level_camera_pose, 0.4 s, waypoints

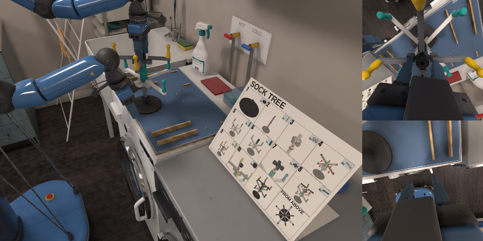R -177 596 816, 23 97 12, 45 0 -89, 44. L -154 456 1011, 0 100 0, 28 0 96, 44. Base. Camera 1570, 0 62 79, 100 0 0
R456649454523597512545500411044 L462614503500600500528500596044 B500500500

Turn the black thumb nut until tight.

L462614503500600500528500596000
